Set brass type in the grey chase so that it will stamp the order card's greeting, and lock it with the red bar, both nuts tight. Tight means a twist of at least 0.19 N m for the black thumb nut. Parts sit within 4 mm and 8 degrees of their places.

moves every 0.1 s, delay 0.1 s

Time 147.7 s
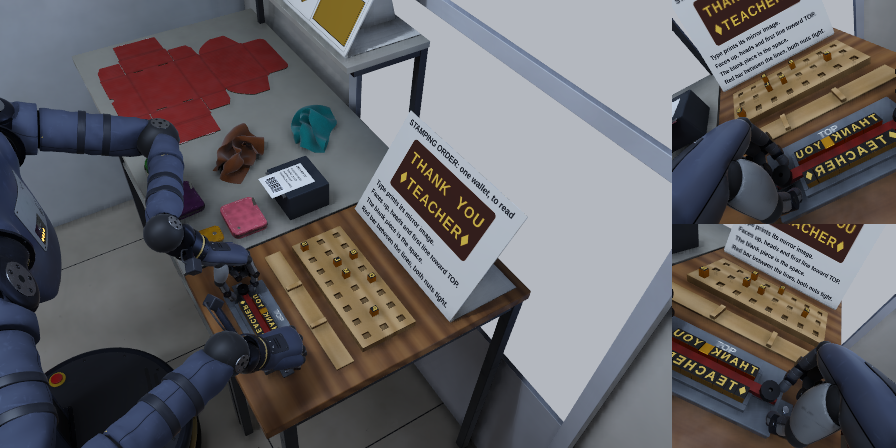C547 R476757403490597522587497549013t515526624i515564624m506544569r491542561l478541555e410702316 L454757440515597480413503450015t515475624i515433625m506457572r490460563l479460558e403717515

R500501511i500504501m500500502r499500502l501499503 L501501513i500498500m500500501r500500501l500500501
R493500511 L497500513t499494499i499496500
R493501513t505505500i500503500m500500502r500500502 L498501515t496492499
R496501511t508506500 L500501513t496490498
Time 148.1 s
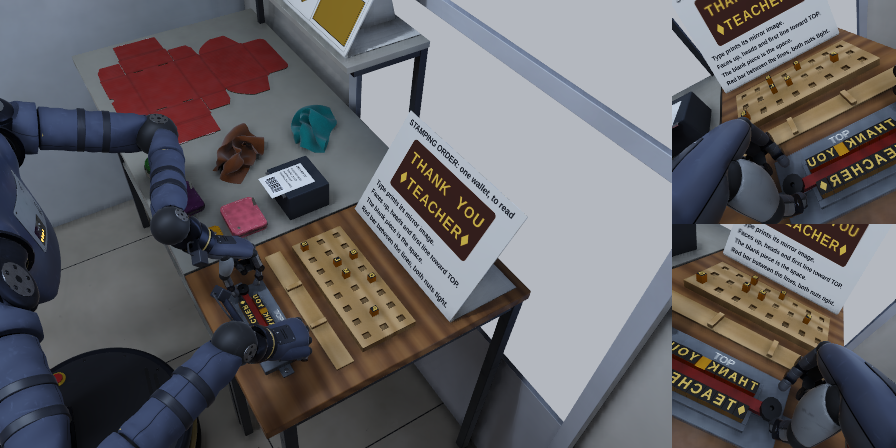C547 R477757406490597522587498549020t509520624i515567625m507544571r490541563l479540558e413709319 L455757444514597480413503450023t518482625i515433625m507457573r490460564l478460559e402717519

R497501506t510509500 L499501506t496488498
R488501497501500500500t509512499 L487501495t499488498
R480500487t505513498 L476500485t500490498e502503491
R486499485t501506499m500500501 L485499484t501498500m500500501e504500490
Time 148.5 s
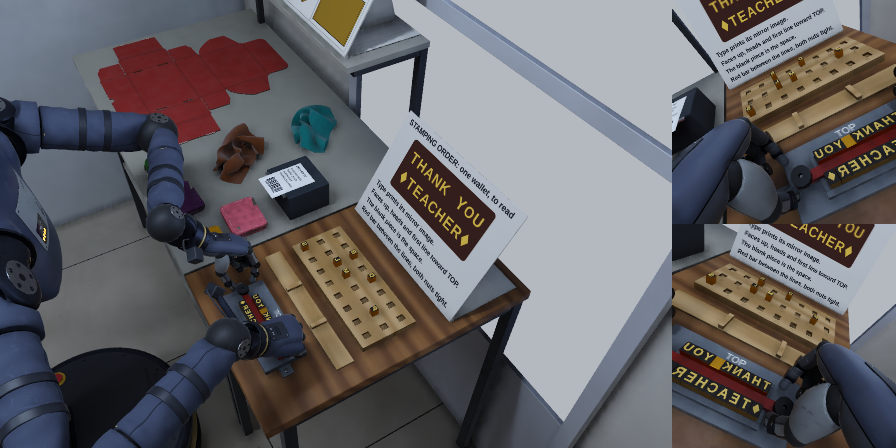C547 R473757407490597522587498550015t518526624i515568625m507543571r490541564l479540558e412708318 L451758445514597480413502450013t514472624i515432625m507457573r490460565l478460559e401718520

R498499488t497498500m500500502r500499501l500500501 L500499489t501504501r500500501
R504501487 L506500489i501503500
R503501485t497496501i500492499 L506500486t501504501i501504500
R501501488i499491499 L503500489i501506500
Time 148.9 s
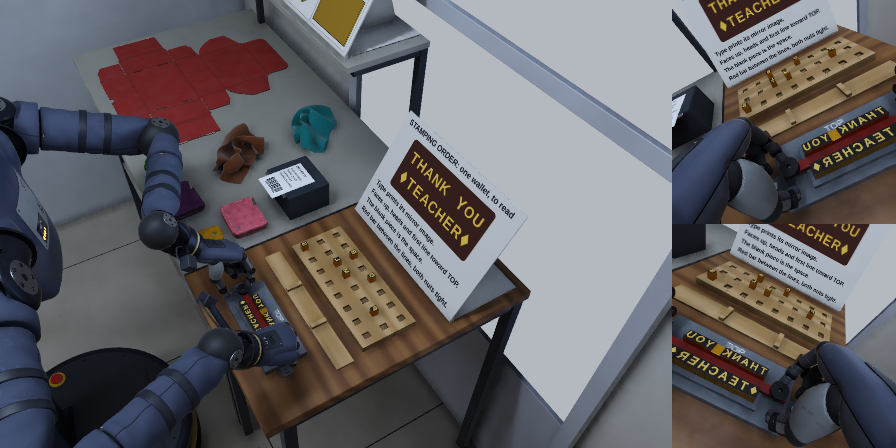C547 R472757403490597522587497550017t516527624i515575626m507543573r490540565l479540559e409699315 L451757441515597480414503449017t515474624i514426626m507457573r490460565l478460559e402718516

R502500496i500490498 L502499496i501508499
R513500509i500491499 L511499506i501509499
R524500518i501495499e517539516 L520500513i502509499
R516500517i500499500e515525514 L513501515i501503500
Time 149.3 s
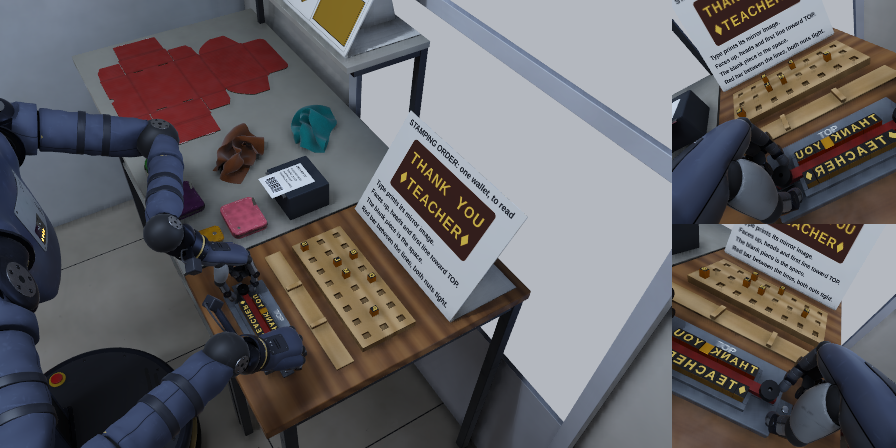C547 R476757403490597523587497550014t515525625i515565625m507543573r490540565l479540559e409702315 L454757440515597480413503450015t515475625i515433625m507457573r490460565l478460559e403717515

R500500511i500503500e506508506 L501500513i500498500
R493500510t502505499i499504501 L497500514t498494499i499497500
R493500512t505506499i500504501 L498501515t496492499i499497500
R496500511t507507499 L500501513t495490498
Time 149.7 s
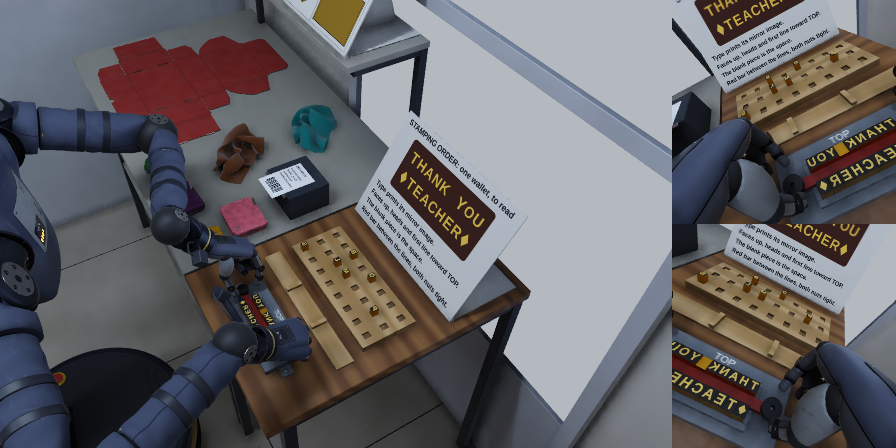C547 R477757406490597522587498550021t510520625i515567625m507543573r490540565l479540559e413709319 L455757444514597480413503450023t518482625i515432625m507457574r490460565l478460559e402717519

R497501506t508510499 L499501506t496488498
R489501496t508512499 L487500495t498488498e501500497
R480500487t505513498 L476500485t500490498e503501492
R486499485t502507499 L485500485t501498500
